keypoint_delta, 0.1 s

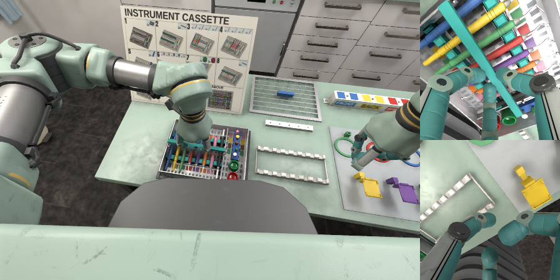R 365 430 209, 0 100 0, 21 0 -98, 10, tips 0 0 147, 17 10 108, -17 9 108. L -40 503 281, 0 100 0, 22 0 98, 14, tips 0 17 147, 13 -7 146, -11 -7 146. Base. Head 2 59. Camera 554, 0 86 51, 100 0 0

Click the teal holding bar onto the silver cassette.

R500500500499500504501500496t500501500i500499500m500500500 L502503499496501488502501515t500496498i500503499m501504499 B500500500 E499499
